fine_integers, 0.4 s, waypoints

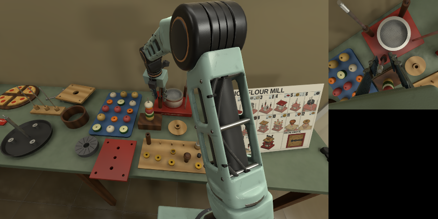R 599 205 112, 25 -8 -97, -30 -96 0, 38. Base. Head 4 46. Camera 0 141 637, 69 5 -72, 7 -100 0
59878,20533,11200,30401,-4589,3996,3784,0,0,0,693,8040

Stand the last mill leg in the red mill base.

63668,19383,20150,30488,-4206,3853,3838,-7,-6,1,719,8033
